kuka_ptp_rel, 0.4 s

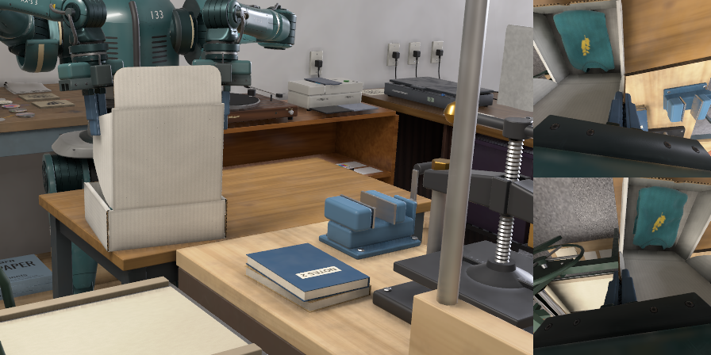R joints 118 32 -120 75 113 -73 22, 585 -206 224, 17 5 -98, -25 97 1, 2. L joints 96 10 -84 60 86 -91 32, 593 32 221, 17 -6 -98, 32 95 0, 2. Torso joints 417. Base. Camera 2058 -593 561, -86 43 -27, 44 90 4

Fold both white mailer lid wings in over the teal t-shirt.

R: PTP_REL {A1 2.91, A2 -0.16, A3 -3.14, A4 6.66, A5 -3.13, A6 4.42, A7 17.29}
R: GRIP(3.6)
L: PTP_REL {A1 -0.08, A2 0.22, A3 -0.93, A4 5.35, A5 -3.38, A6 0.78, A7 15.83}
L: GRIP(3.6)
SET_torso({t1 1.6})
